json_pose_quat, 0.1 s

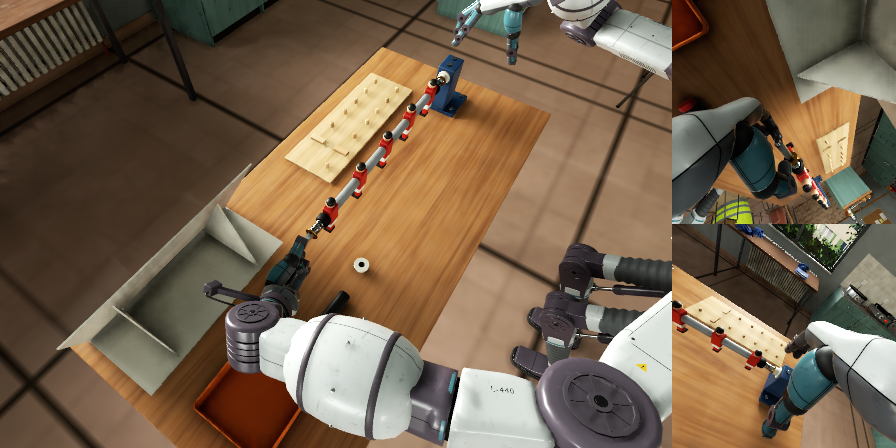R 689 -75 1064, 0 0 -100, 100 0 0, 119, tips 21 -14 152, 30 130 154, 6 130 155. L 770 567 924, 17 -98 2, -10 0 99, 22, tips 24 -29 133, 25 -88 135, 9 -54 93. Camera 502 851 1619, 30 -45 -84, -82 -57 1
{"right": {"position": [0.689, -0.075, 1.064], "rotation": [0.000, -0.707, -0.707, 0.000], "gripper": 0.119, "thumb": [0.021, -0.014, 0.152], "index": [0.030, 0.130, 0.154], "middle": [0.006, 0.130, 0.155]}, "left": {"position": [0.770, 0.567, 0.924], "rotation": [0.708, 0.699, 0.025, 0.099], "gripper": 0.022, "thumb": [0.024, -0.029, 0.133], "index": [0.025, -0.088, 0.135], "middle": [0.009, -0.054, 0.093]}}

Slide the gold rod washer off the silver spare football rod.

{"left": {"position": [0.776, 0.538, 0.924], "rotation": [0.707, 0.699, 0.026, 0.099], "middle": [0.009, -0.054, 0.092]}}
